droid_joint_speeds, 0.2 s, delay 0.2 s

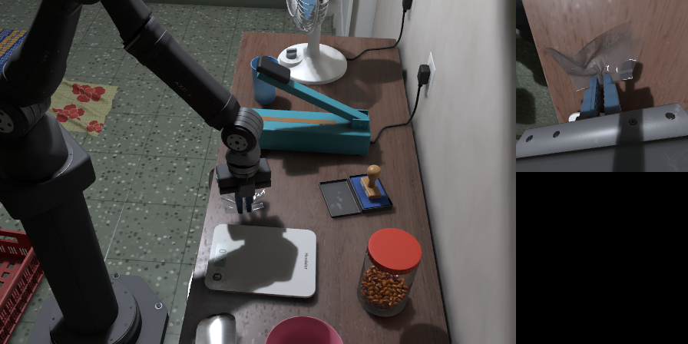R joints -35 41 93 0 46 62, 445 298 833, 0 0 -100, 46 89 0, 9. Camera 1104 -221 1759, -55 46 -70, 64 77 0

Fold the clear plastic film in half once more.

[0.00, 0.00, 0.00, 0.00, 0.00, 0.00, 0.92]
